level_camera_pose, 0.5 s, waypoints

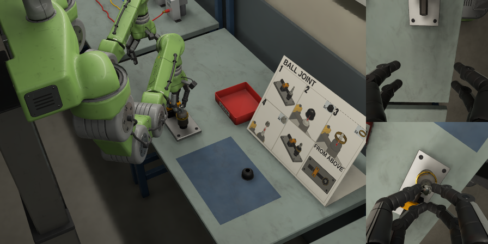R -115 1150 1364, 0 100 0, -55 0 -84, 12, tips 18 -15 146, 18 13 147, -18 6 145, -18 -5 145. L -226 1080 1590, 0 100 -1, -90 0 -43, 90, tips 18 53 146, 18 -53 146, -18 -53 146, -18 53 146. Base. Camera 1260, -5 67 74, 100 8 0
R471788591500600500445500416012t500500500i500500500m500500500r500500500 L444770648500600499410500457090t500500500i500500500m500500500r500500500 B500500500

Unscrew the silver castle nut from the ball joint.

R471787591500600500471500404000t500512495i500481491m500486493r500514493
